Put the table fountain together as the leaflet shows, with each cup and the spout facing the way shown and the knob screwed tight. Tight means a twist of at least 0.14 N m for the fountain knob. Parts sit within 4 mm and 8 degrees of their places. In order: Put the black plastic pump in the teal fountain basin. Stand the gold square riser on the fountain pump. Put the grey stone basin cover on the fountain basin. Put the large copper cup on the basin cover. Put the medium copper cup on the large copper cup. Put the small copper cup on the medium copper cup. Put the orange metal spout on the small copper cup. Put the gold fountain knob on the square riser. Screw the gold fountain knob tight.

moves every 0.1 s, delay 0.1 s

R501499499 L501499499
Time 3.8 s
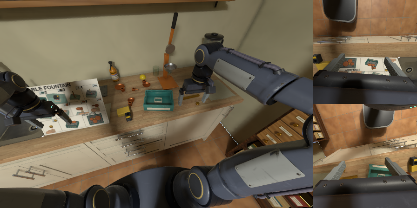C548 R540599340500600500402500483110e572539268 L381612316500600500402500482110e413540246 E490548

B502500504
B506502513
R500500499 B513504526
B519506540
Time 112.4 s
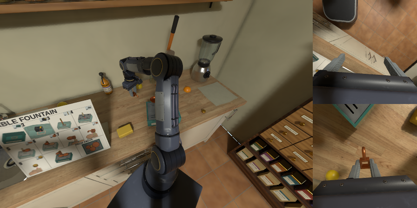C548 R459631394499600501441501419025e509549339 L356608213500600500441500419110e427536183 E446548

R512479494500519500500
R512478494500519500500
R512477494499519500500
R512478494499519500500
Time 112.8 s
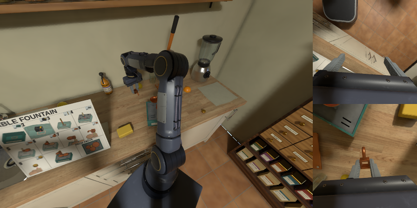C548 R463623392500600501422501438025e512545334 L356608213500600500441500419110e427536183 E446548

R511479494500519500500
R511478494500519500500
R511479494500518500500
R511479495500519500500
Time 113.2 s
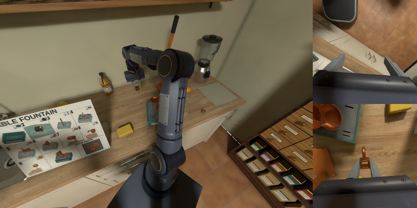C548 R468614390500600501407500462025e514542329 L356608213500600500441500419110e427536184 E446548

R511481495500519500500
R512482495500519500500
R513485494500518500500
R514488493500519500500
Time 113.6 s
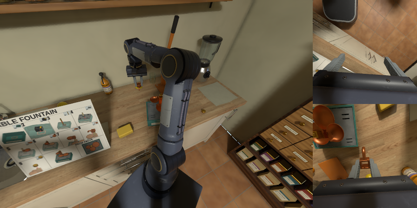C548 R472606388500600501401500489025e517539324 L356608213500600500441500419110e427536184 E446548

R514492493500519500500
R515495493499519500500
R516497492499518500500
R517498492500518500500
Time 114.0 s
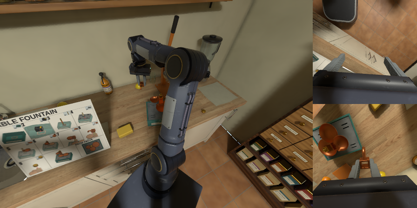C548 R478603386500600500401500517025e520538320 L356608213500600500441500419110e427536184 E446548

R517498492500519500500
R516499491500519500500
R515499492500519500500
R516499492500519500500
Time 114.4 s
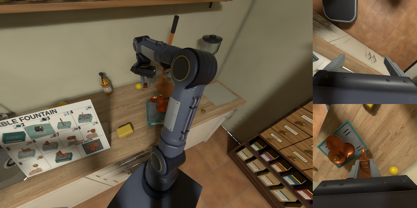C548 R485603382501600500410500543025e523536315 L356608213500600500441500419110e427536184 E446548

R516499492500518500500
R516499492500519500500
R516499492500519500500
R517499492500519500500
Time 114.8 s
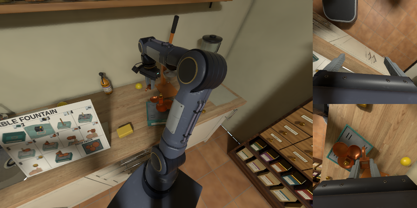C548 R491603380501600500425500566025e527535311 L355608213500600500441500419110e427536184 E446548

R517499491500518500500
R517499491500519500500
R517499491500519500500
R516498491500518500500
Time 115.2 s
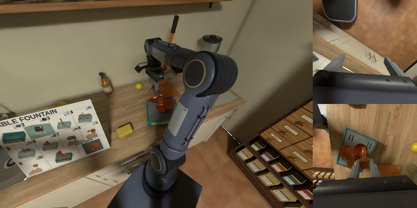C548 R498603376501600500446500584025e530534306 L355608213500600500441500419110e427536184 E446548

R516499492499518500500
R515500493500517500500
R513502494500516500500
R510504494500514500500
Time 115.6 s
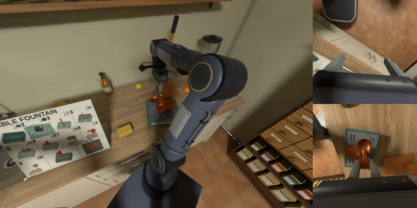C548 R504603373501600500470500595025e532534302 L355608213500600500441500419110e427536184 E446548

R507507496500511500500
R504509498500508500500
R502509499500506500500
R501508499500505501500
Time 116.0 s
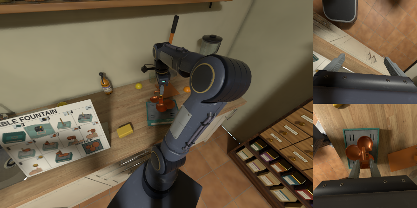C548 R506606372501600500484501599025e532534300 L355608213500600500441500419110e427536184 E446548

R501506499500503501500
R501504499500502500500
R501502500
R500501500500501500500
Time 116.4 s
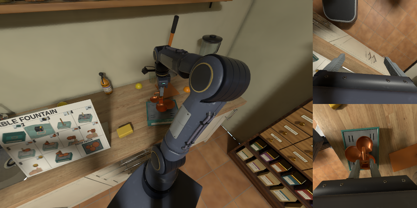C548 R506609372500600499489501599025e532534300 L355608213500600500441500419110e427536184 E446548

hold
hold
R501499499
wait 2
R501500500
R502501500501499500500
R502503500
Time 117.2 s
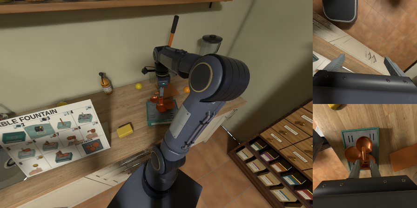C548 R506609372500600499489501599025e532534301 L355608213500600500441500419110e427536184 E446548

R501504500
R501505500
R501505499
R501505499
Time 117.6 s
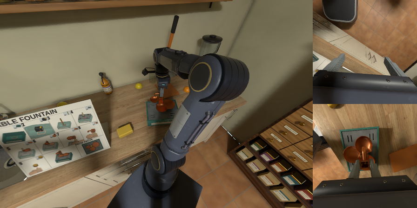C548 R507611373500600500489500599025e532534301 L355608213500600500441500419110e427536184 E446548

R501505499
R501506499
R501506499
R501505499
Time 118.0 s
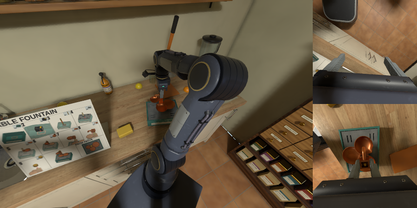C548 R507614373500600500489500599025e532534301 L355608213500600500441500419110e427536184 E446548

R501503499
R500502499
hold
hold
R500502500500500500519
